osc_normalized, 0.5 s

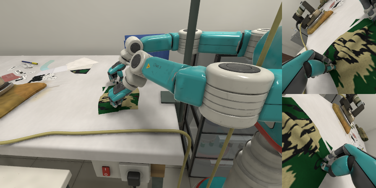R 548 -145 789, 0 6 -100, 98 22 1, 0, tips 10 20 81, 12 29 81, 4 30 43, -6 28 38, -14 28 34. L 508 -10 790, 5 -19 -98, -98 -19 -1, 0, tips 10 -29 83, 11 -38 83, 4 -29 44, -6 -26 39, -14 -26 35. Camera 398 357 1058, 9 -85 -52, -100 -9 -3

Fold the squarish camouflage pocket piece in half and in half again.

[0.011, -0.009, 0.097, 0.001, -0.002, -0.007, 1.00, 0.000, 0.000, 0.000, 0.000, 0.000, 0.000, 0.000, 0.000, 0.000, 0.000, 0.000, 0.000, 0.000, 0.000, 0.000, 0.014, 0.003, 0.093, 0.001, 0.004, -0.014, 0.99, 0.000, 0.000, 0.000, 0.000, 0.000, 0.000, 0.000, 0.000, -0.007, 0.000, -0.007, -0.006, -0.002, -0.007, -0.007]
